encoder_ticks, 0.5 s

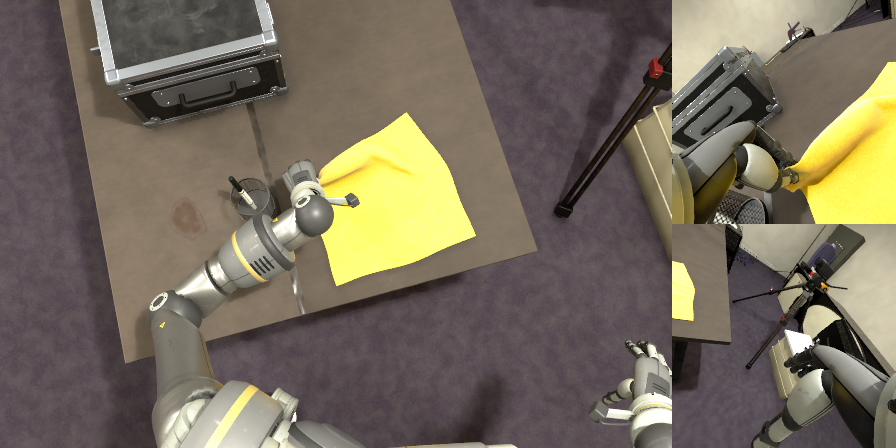R joints 121 84 -81 132 -120 66 -126, 632 -305 255, 0 0 -100, 100 0 0, 81, tips 13 -10 103, 18 89 104, 3 89 105, -11 90 102, -24 88 86. L joints 56 39 -23 107 2 -90 75, 702 335 67, 10 2 -99, -64 -77 -8, 0, tips 13 -30 105, 21 -42 106, 5 -43 105, -8 -34 48, -18 -34 43. Torso joints 81. Camera 451 115 1181, 17 11 -98, 50 -87 -1
3425,3007,1128,3546,679,2799,610,81,13,-10,103,18,89,104,3,89,105,-11,90,102,-24,88,86,2683,2489,1792,3267,2076,1025,2906,0,13,-30,105,21,-42,106,5,-43,105,-8,-34,48,-18,-34,43,81

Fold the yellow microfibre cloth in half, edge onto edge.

3423,3005,1126,3545,677,2798,611,81,13,-10,103,18,89,104,3,89,105,-11,90,102,-24,88,86,2596,2492,1741,3494,1922,936,3002,0,16,-62,89,15,-25,98,4,-30,97,-8,-35,48,-18,-34,43,82
